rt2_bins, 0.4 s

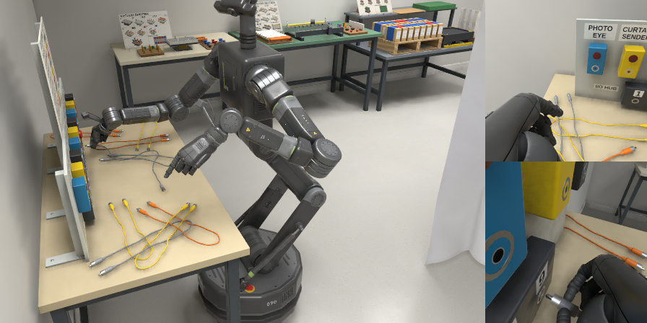R 620 -321 44, 46 -1 -89, 0 -100 1, 3, tips 18 34 106, 19 57 108, 6 45 62, -10 43 56, -22 42 50. L 371 353 237, 28 -49 -83, -87 -50 0, 72, tips 15 12 123, 15 -106 124, 6 -44 74, -10 -40 66, -21 -39 59. Base. Camera 607 1485 880, -32 -82 -48, -93 37 -2

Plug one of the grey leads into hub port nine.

0 129 128 128 127 136 139 255 127 128 128 128 128 128 128 128 129 128 128 128 128 128 128 128 128 128 128 128 128 65 128 128 128 128 128 128 128 128 128 128 128 128 128 128 128 128 128 128
